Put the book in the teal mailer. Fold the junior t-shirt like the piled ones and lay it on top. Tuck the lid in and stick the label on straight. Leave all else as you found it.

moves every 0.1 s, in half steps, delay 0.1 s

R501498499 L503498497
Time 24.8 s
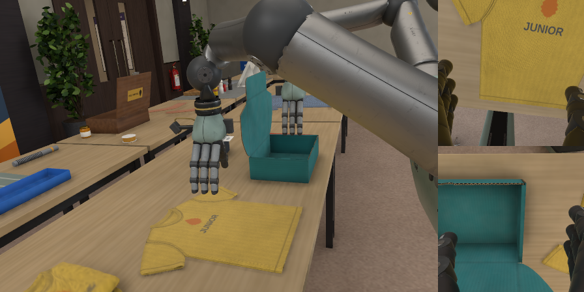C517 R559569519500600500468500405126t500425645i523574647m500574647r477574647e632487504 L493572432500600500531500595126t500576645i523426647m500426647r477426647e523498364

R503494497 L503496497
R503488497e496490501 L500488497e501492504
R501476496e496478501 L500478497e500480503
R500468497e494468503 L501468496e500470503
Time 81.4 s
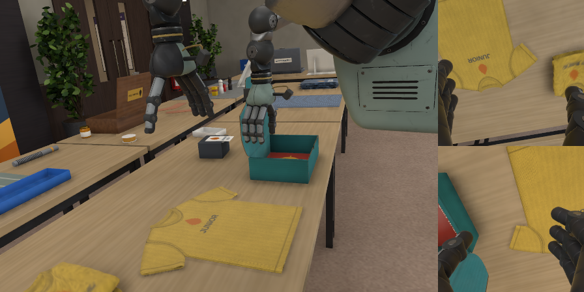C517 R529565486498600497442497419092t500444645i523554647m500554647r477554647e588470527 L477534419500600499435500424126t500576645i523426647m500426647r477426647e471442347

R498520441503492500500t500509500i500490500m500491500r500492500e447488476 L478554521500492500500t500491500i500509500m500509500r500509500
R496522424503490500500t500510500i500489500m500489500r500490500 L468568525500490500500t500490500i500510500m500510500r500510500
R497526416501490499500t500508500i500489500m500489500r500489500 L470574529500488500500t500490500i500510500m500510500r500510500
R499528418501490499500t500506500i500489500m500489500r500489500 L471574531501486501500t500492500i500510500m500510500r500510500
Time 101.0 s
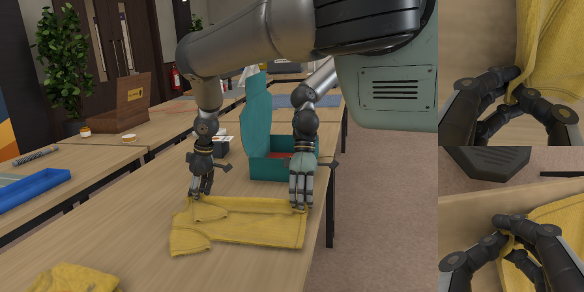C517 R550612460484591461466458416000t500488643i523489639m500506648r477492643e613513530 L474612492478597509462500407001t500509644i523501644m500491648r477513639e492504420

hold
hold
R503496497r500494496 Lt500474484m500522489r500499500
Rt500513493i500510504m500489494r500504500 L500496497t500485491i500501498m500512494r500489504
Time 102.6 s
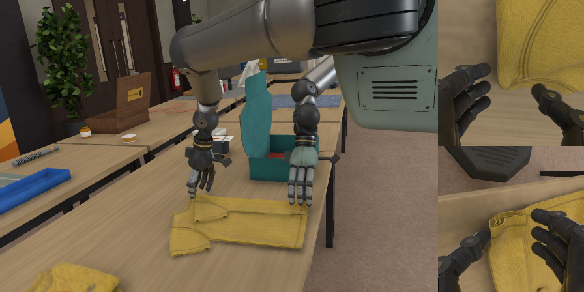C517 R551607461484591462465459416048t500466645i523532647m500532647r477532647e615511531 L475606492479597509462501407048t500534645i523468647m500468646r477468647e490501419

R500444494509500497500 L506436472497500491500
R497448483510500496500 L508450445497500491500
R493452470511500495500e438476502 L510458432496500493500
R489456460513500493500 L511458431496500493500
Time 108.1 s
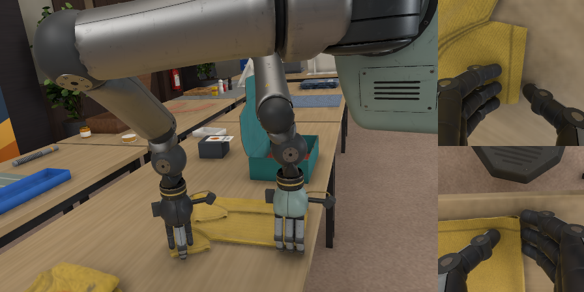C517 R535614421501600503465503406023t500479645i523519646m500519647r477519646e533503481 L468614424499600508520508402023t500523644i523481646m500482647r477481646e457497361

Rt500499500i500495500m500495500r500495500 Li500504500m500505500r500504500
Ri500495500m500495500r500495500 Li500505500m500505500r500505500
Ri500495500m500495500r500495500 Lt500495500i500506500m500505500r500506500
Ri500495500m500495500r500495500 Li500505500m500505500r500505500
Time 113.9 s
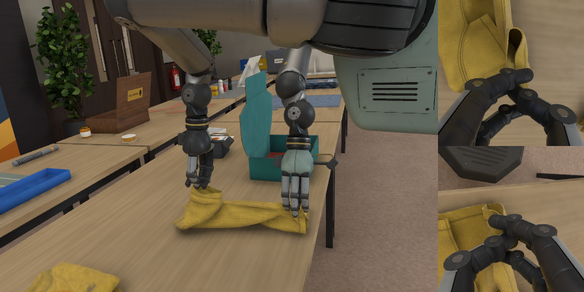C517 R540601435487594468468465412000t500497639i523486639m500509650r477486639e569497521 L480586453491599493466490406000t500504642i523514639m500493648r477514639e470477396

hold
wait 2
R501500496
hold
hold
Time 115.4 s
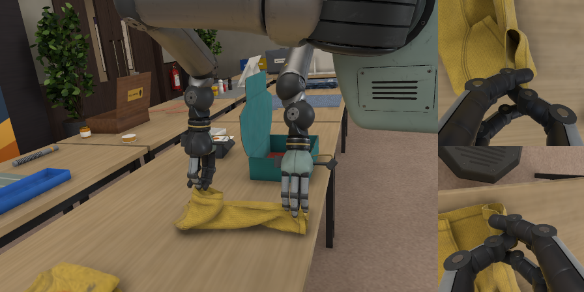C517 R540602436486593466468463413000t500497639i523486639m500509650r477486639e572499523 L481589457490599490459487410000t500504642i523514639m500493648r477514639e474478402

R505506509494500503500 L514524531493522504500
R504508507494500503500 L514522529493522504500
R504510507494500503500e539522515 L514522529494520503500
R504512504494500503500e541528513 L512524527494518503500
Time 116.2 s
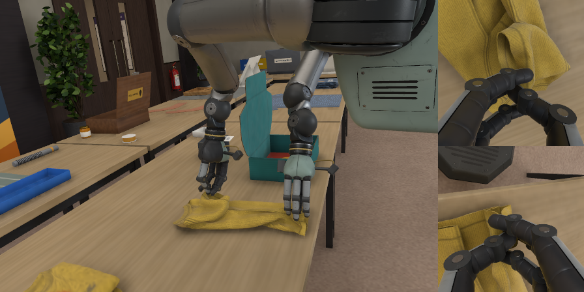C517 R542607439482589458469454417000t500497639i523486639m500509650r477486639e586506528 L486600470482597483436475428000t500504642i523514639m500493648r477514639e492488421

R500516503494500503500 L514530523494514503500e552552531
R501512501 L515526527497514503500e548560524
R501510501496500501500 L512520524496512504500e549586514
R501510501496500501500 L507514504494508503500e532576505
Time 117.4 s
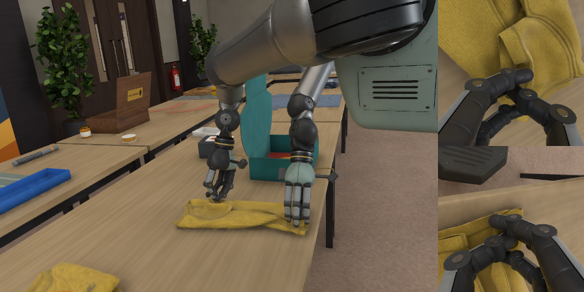C517 R542612441480585452470448420000t500497639i523486639m500509650r477486639e592510528 L490609477477595478427468439000t500504641i523514639m500493649r477514639e506510427

L500498494
hold
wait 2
R497498491
R496496487
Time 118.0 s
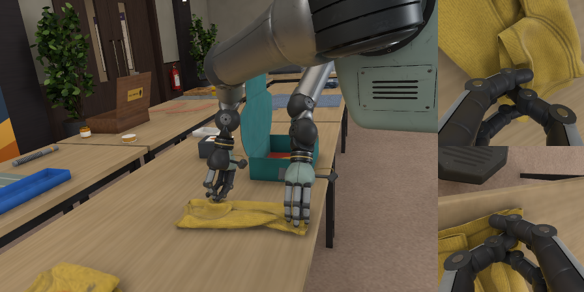C517 R542612441480585452470448420000t500497639i523486639m500509650r477486639e592510528 L490609477477595478427468439000t500504641i523514639m500493649r477514639e506510427

R496496487
R496498490
hold
R499498496
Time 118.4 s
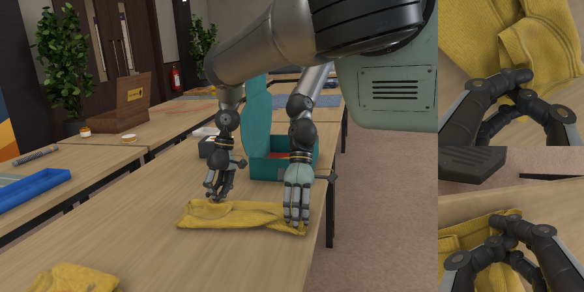C517 R541612439480585452471448420000t500497639i523486639m500509650r477486639e590511528 L490609477477595478427468439000t500504641i523514639m500493649r477514639e506510427

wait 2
R500498497t500513492i500501500m500475488r500501500 L499496496t500481488i500499500m500522489r500499501
R500496497t500504497i500512504m500486492r500512504 Lt500492494i500488504m500511494r500488505
Rt500483504i500531508m500509497r500532508 Lt500514502i500468508m500489498r500467508
R500496497t500469506i500543507m500525498r500544507 L499498496t500530504i500456507m500480499r500456507
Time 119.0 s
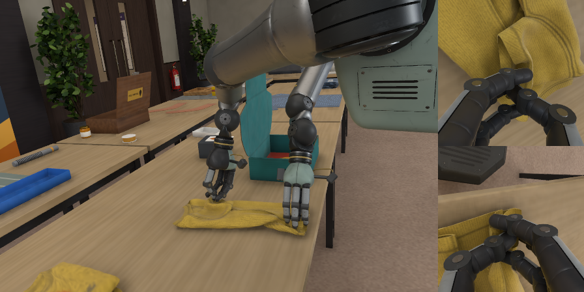C517 R541611438480585452470448420000t500497639i523488640m500509650r477489640e590510528 L489608477477595478427468439000t500504641i523512640m500493649r477512640e506510427

R500494497t500466506i500533504m500523498 L500496497t500533504m500480499
R501494499t500478503i500519500m500518499r500522500 Lt500523502i500478500m500480499r500478500
R501494499t500488501i500511500 Lt500511500m500488499
Rt500491501i500507500m500503500
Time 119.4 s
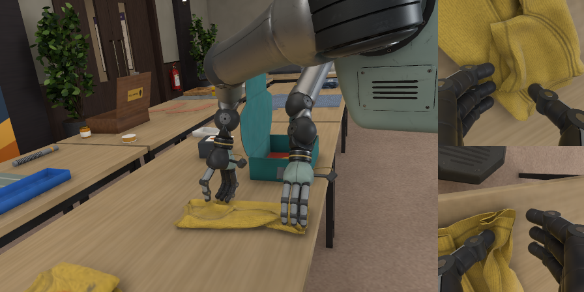C517 R541610438480585452471448420044t500470644i523528647m500531647r477530647e590510528 L489608477477595478427468439043t500532645i523470647m500472647r477470647e506510427

R500498500t500491501i500504500 L500496497m500498500
R503496500501500499500 L500492497
R504488504504500499500t500492500 L500480497504500499500
R505478509507500496500 L500462494509502497500e451464484
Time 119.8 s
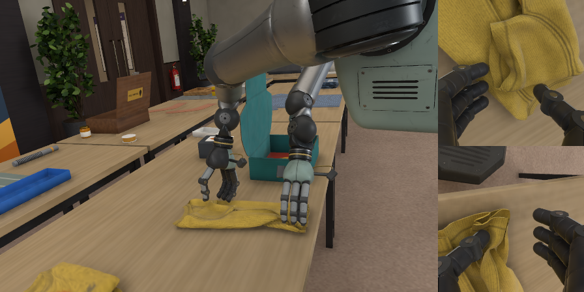C517 R541609438480586452470448420052t500465645i523534647m500534647r477534646e590509528 L489608478477595478427468439053t500536645i523466646m500466646r477465646e506510427

R505464514511500495500 L496442490510504496500e437442472
R507454516514500495500t500502500 L493430484511504495500e434426463
R508450514516500493500t500504500e494474503 L491434462511504492500e426422452
R505448511517500492500e466446494 L488446439507504490500e426426438
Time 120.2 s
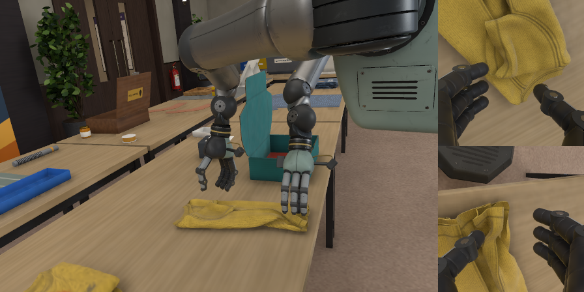C517 R542602442483589459469455416057t500459645i523534647m500534647r477534646e588502529 L488597477479597485425474439053t500536645i523466646m500466646r477465646e493498421

R504448504517500492500t500503500e445428486 L486454428504504490500e435426435
R501444499519500493500 L486454428504504490500e447428437
R503442497519502493500 L486456428504504490500e452432430
R503442497517502492500 L486460428504504490500e453450426
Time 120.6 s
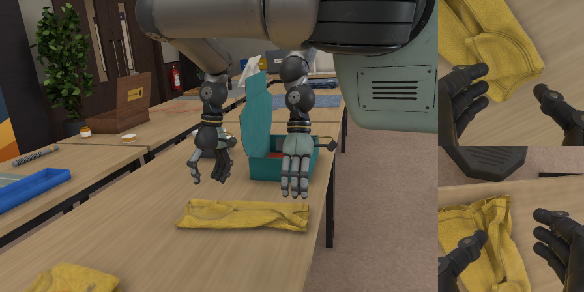C517 R543591444488595470467468412054t500463645i523534647m500534647r477534646e580490527 L486586463485598491422482440053t500536645i523466646m500466646r477465646e478481407

R500444497517502492500 L487462429504504490500e455466421
R497444497517502492500 L487462432504504490500
R499444496519500490500 L487462432504504490500
R503444494520500492500 L487462432504504490500
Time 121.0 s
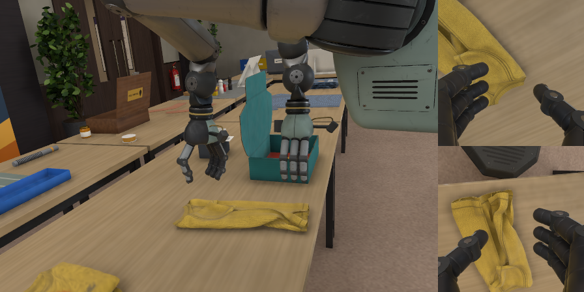C517 R543579444492598482463481409053t500463645i523534647m500534647r477535646e569476520 L483578449491599495419490442053t500536645i523466646m500466646r477465646e468472390

R506442494519502493500 L489458430504504490500
R507444496516502493500 L490456432503504492500
R506456497513500493500 L490462443503504494500
R504470499510500496500 L492472460503502494500
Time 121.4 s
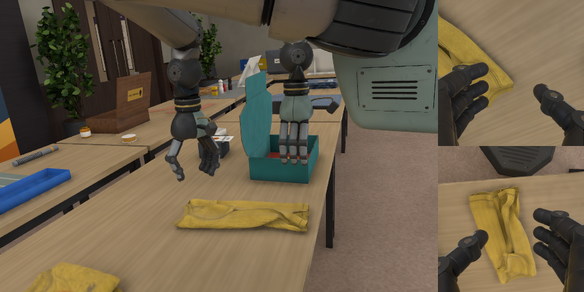C517 R544567444498600496462495408053t500463645i523534647m500534647r477535646e562462511 L480569434498600499417498445053t500536645i523466646m500466646r477465646e462467370

R503484500506502497500 L496486479
hold
hold
hold
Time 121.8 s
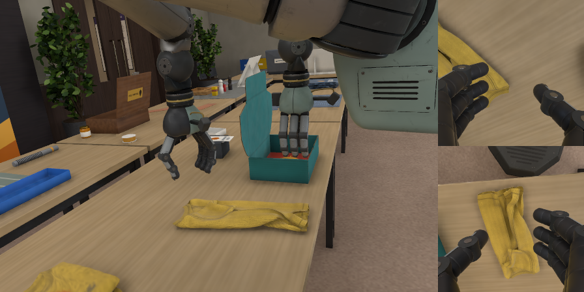C517 R544563444500600501461501408053t500463645i523534647m500534647r477535646e560458507 L479566428500600501416501446053t500536645i523466646m500466646r477465646e460466362

hold
hold
hold
hold
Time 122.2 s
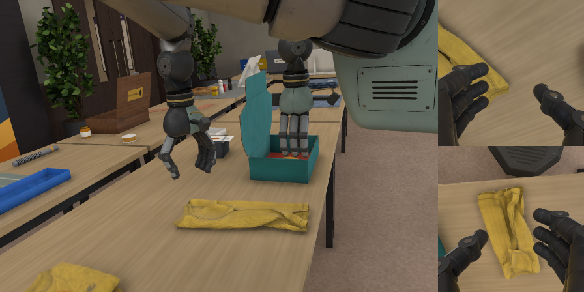C517 R544563444500600500461501408053t500463645i523534647m500534647r477535646e560458507 L479566429500600500416500445053t500536645i523466646m500466646r477465646e460466362

hold
R500516497500498500500
R499534496500496500500e482522495 L503498500
R499554496500496500500e472538494 Le503494506
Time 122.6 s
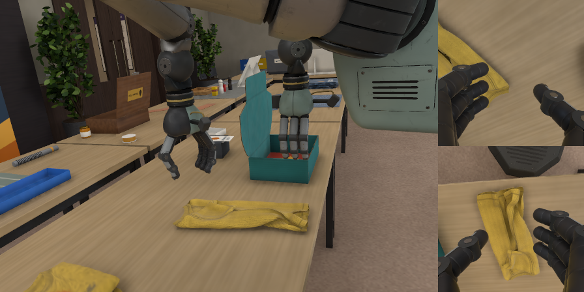C517 R544566444501600500462501407053t500463645i523534647m500534647r477535646e559459507 L479566429500600500416500445053t500536645i523466646m500466646r477465646e460466362

R499570493500494500500e465556492
R500576492499494501500e466566491
R499576490500494503500
R499576490501494501500
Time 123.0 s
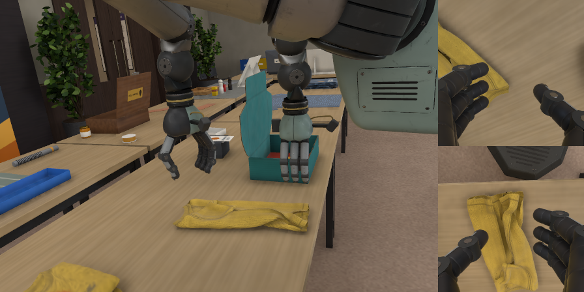C517 R543581442501600500466500406053t500463645i523534647m500534647r477535646e552469505 L479566429500600500416500445053t500536645i523466646m500466646r477465646e461465362

R500574492500494500500
R500560494
R499542496500498503500
R500522497
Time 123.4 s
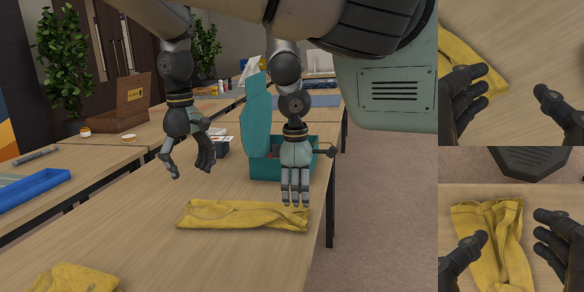C517 R543595441501600500469500405053t500463645i523534647m500534647r477535646e547483503 L479566429500600500416500445053t500536645i523466646m500466646r477465646e461465362

R501508499500498500500
hold
R503498500
hold
hold
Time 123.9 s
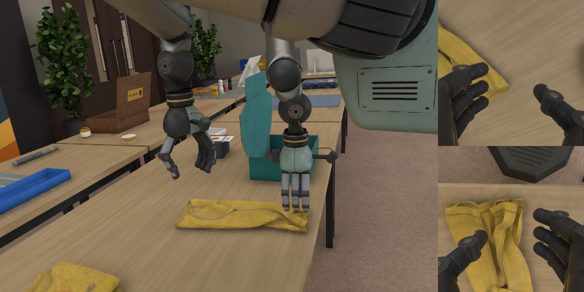C517 R543597441500600500470500405053t500463645i523534647m500534647r477535646e546486502 L479566429500600500416500445053t500536645i523466646m500466646r477465646e461465362

hold
R503498500
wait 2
R501510501t500502500i500498500m500498500r500499500
R500522503t500505500i500495500m500495500r500495500
R500534503499500501500t500508500i500495500m500495500r500492500e501526504
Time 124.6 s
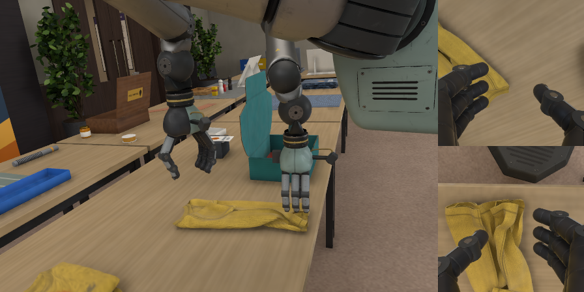C517 R543599441500600500470500405052t500464645i523533647m500534647r477534646e546486502 L479566429500600500416500445053t500536645i523466646m500466646r477465646e461465362

R503542503t500505500i500494500m500495500r500495500e504530507 Le500502503
R501546501496500501500t500505500i500494500m500495500r500495500e506536506 Le500500503
R503546500t500501500i500499500m500499500r500500501
R503536500t500508498i500496499m500496499r500496499
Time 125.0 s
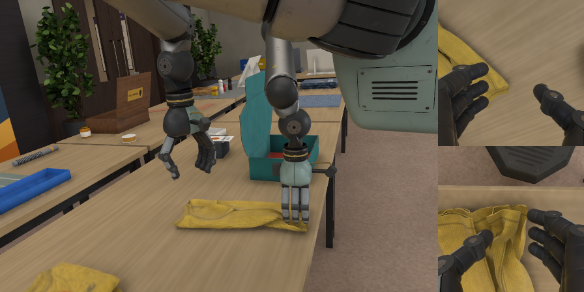C517 R542608442500600499470499405040t500470645i523526647m500528647r477527646e547493503 L479566429500600500416500445053t500536645i523466646m500466646r477465646e461465362

R501526499t500501500i500498500m500498500r500499500
R501514499t500503500i500498500m500498500r500498500
Rt500508498i500495499m500495499r500495499
Rt500514496i500492498m500492498r500492498
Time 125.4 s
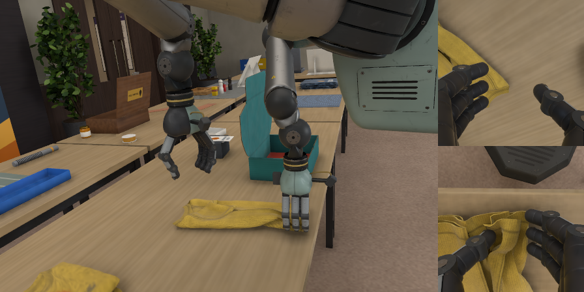C517 R542613441500600498470498405034t500474645i523524647m500525647r477526646e547498503 L479566429500600500416500445053t500536645i523466646m500466646r477465646e461465362

Rt500511497
Rt500504500m500497500r500497500
Rt500499501i500499501r500499501
Rt500497502
Rt500500501i500499500m500498500r500498500
Rt500510497i500493499m500493499r500493499
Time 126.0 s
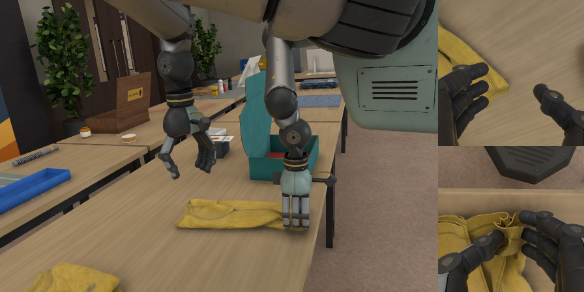C517 R542613441500600498470498405018t500483643i523518646m500519646r477519646e547498503 L479566429500600500416500445053t500536645i523466646m500466646r477465646e461465362

Rt500521490i500488496m500488496r500488496
Rt500524488i500486495m500486495r500486495
Ri500488496m500488496r500488496
Rt500514493
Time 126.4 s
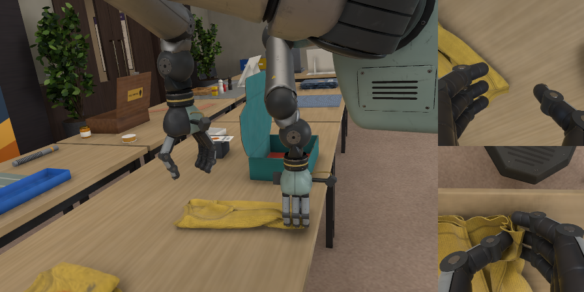C517 R542613441500600498470498405000t500495639i523508643m500513644r477508643e547498503 L479566429500600500416500445053t500536645i523466646m500466646r477465646e461465362

Rt500514493i500494499m500486496r500495499
Rm500484495r500496499
Rt500514492i500495498
Rt500515491i500494498m500482494r500496499
hold
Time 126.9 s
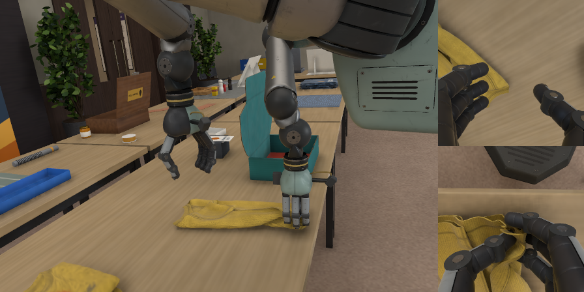C517 R542613441500600498470498405000t500497639i523502642m500514646r477501641e547498503 L479566429500600500416500445053t500536645i523466646m500466646r477465646e461465362

hold
Rt500515491i500495498m500481493r500497499
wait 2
Rt500515491m500480492
Rm500479492r500498500
Ri500497499
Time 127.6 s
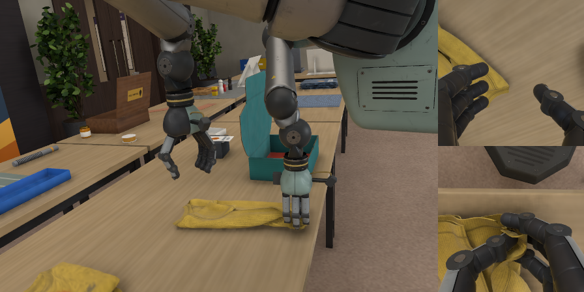C517 R542613441500600498470498405000t500499639i523497641m500515647r477498641e547498503 L479566429500600500416500445053t500536645i523466646m500466646r477465646e461465362

Rt500515490r500497499
Rt500516490i500497499m500478492
Ri500497499
hold
Rr500497499
Ri500498499m500477491
hold
Rt500515490
Ri500499500r500498499
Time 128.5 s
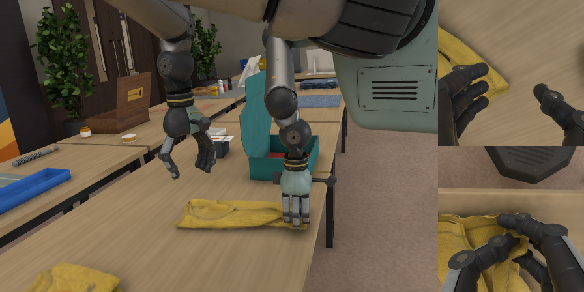C517 R542613441500600498470498405000t500501639i523494640m500516648r477496641e547498503 L479566429500600500416500445053t500536645i523466646m500466646r477465646e461465362

Rm500476490
hold
R501494499i500499500m500475490r500498499
R503488497
R501478496
R503470494r500498499
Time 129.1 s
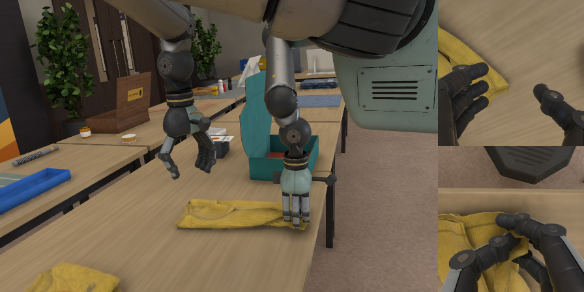C517 R542612441500600498470498405000t500502639i523493640m500517648r477495641e547497503 L479566429500600500416500445053t500536645i523466646m500466646r477465646e461465362

R502466490
R500468483
R498472480
R495476474
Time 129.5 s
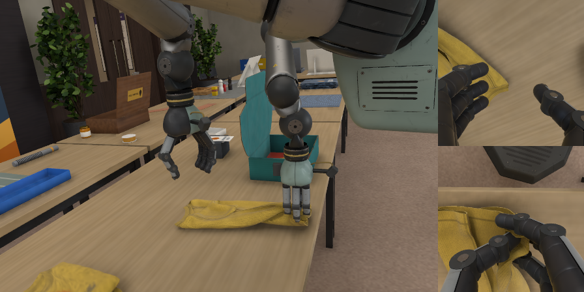C517 R542605439499600498470498405000t500502639i523493640m500517649r477495640e546493502 L479566429500600500416500445053t500536645i523466646m500466646r477465646e461465362

R493480476
R495484480
R497490489
hold
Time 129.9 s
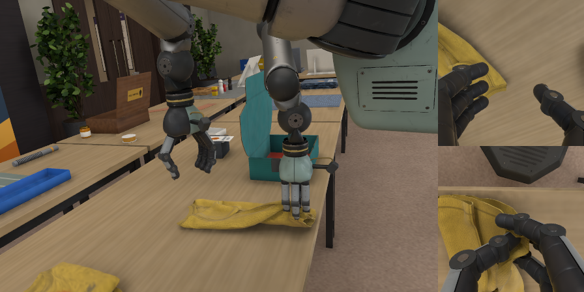C517 R541601434500600498470498405000t500502639i523493640m500517649r477494640e543491498 L479566429500600500416500445053t500536645i523466646m500466646r477465646e461465362

hold
hold
hold
hold
R503504497494500503500
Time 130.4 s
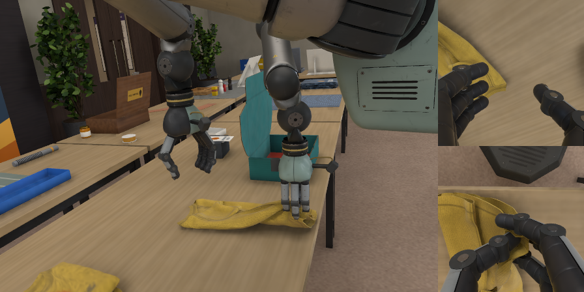C517 R541601434500600498470498405000t500502639i523493640m500517649r477494640e542490498 L479566429500600500416500445053t500536645i523466646m500466646r477465646e461465362

R500510494486500505500e526512536
R499516493476500507500e547522555 Le500502503
R496520490470500509500
R496522490467502509500r500499500
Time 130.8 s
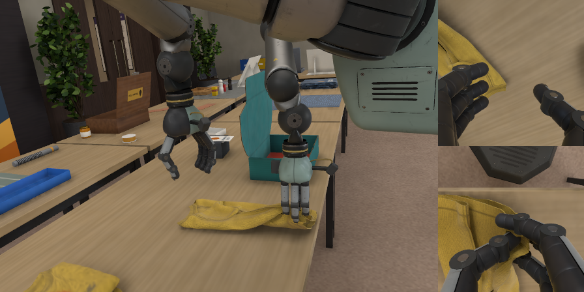C517 R540603432497599488470488405000t500502639i523493640m500517649r477494640e548493504 L479566428500600500416501445053t500536645i523466646m500466646r477465646e461465362

R496522490466502511500t500514491
R497520494466500511500i500499500
R500518497467500512500m500474490
R500518500467500512500r500499500e598552544
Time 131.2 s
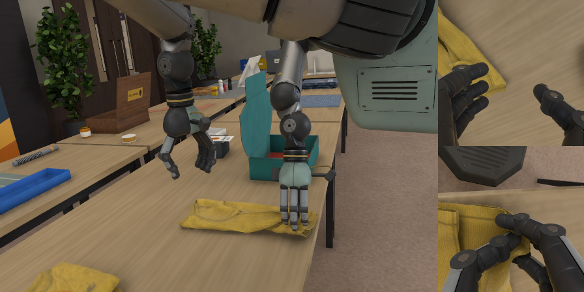C517 R539608430490593465472464411000t500503638i523492640m500517649r477494640e565503518 L479566429500600500416500445053t500536645i523466646m500466646r477465646e461465362

R501520501467500509500t500514491e596556533
R500516503473500509500m500473489e576542521
R499510501481500507500
R500504500490500504500t500514491i500499500r500498500
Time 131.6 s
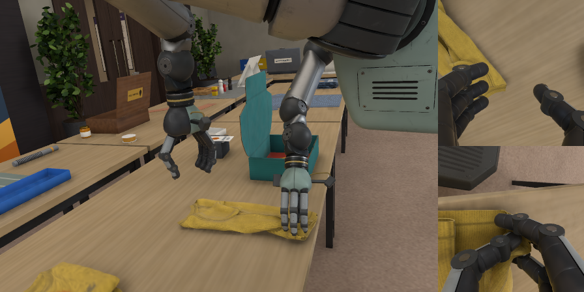C517 R538611430483582445475443422000t500504638i523492640m500517649r477493640e584513525 L479566429500600500416500445053t500536645i523466646m500466646r477465646e461465362

hold
Rr500498499
Rt500515490i500499499m500471488
Rt500514491m500472489
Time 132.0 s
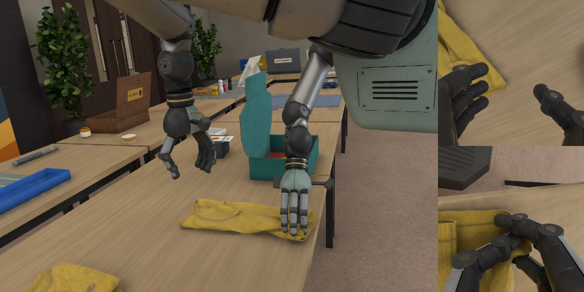C517 R538612430482579442476439425000t500504639i523491640m500518650r477492640e587514526 L479566429500600500416500445053t500536645i523466646m500466646r477465646e461465362

R501498499t500503497i500509503m500481492r500509503
R501496499t500481504i500523506m500499496r500523506
R501494499t500466506i500536507m500512497r500535506
R501494499t500464506i500528504m500516498r500527504
R503494500i500521501r500520501
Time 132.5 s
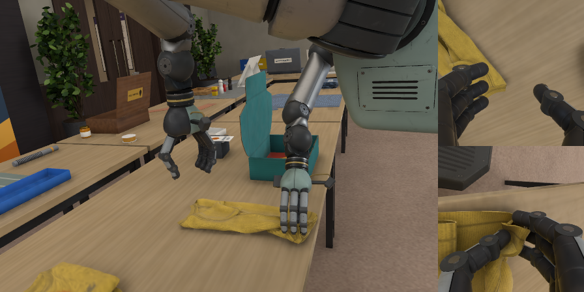C517 R538611430482579442476439425029t500479644i523521647m500525647r477521647e587514526 L479566429500600500416500445053t500536645i523466646m500466646r477465646e461465362

R503494500i500510500m500506500
R503498500t500488501r500505500
R503498500t500489501
R503498500t500489501
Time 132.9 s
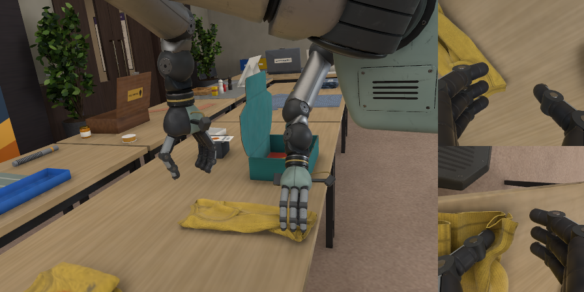C517 R538610430482579442476439425043t500470644i523530646m500531647r477531647e587513526 L479566429500600500416500445053t500536645i523466646m500466646r477465646e461465362

R503498500t500490501
R503498500t500490501
R503496503
R504492507501500499500
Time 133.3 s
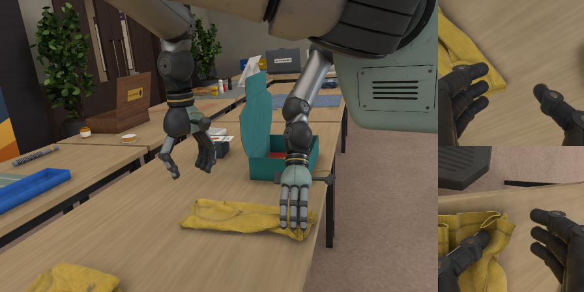C517 R538609430482579442476439425048t500466644i523531646m500531647r477531647e587513526 L479566429500600500416500445053t500536645i523466646m500466646r477465646e461465362

R505484514504500499500t500494501
R509474524504500499500
R512464530507500499500t500502501
R511462526516500496500t500506500
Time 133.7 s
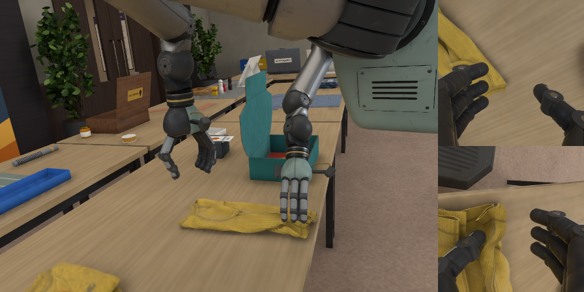C517 R540605435482581444475441423054t500460645i523531646m500531647r477531647e590509528 L479566429500600500416500445053t500536645i523466646m500466646r477465646e461465362

R507464513523500492500
R504466504527500491500t500505499e432450482
R504468501531500489500
R503468503531498489500
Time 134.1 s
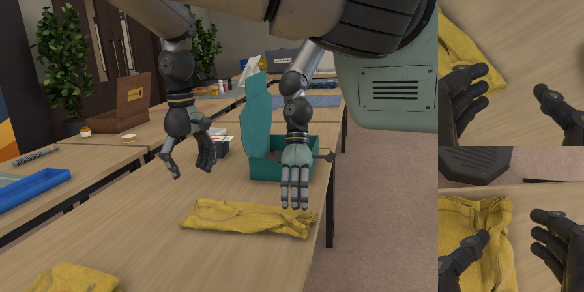C517 R541598438487590459472456414048t500466645i523531646m500531647r477531647e584500528 L479566429500600500416500445053t500536645i523466646m500466646r477465646e461465362

R501468504531498489500t500501500
R503468503533500491500
R504470501531500492500
R501474501526500492500
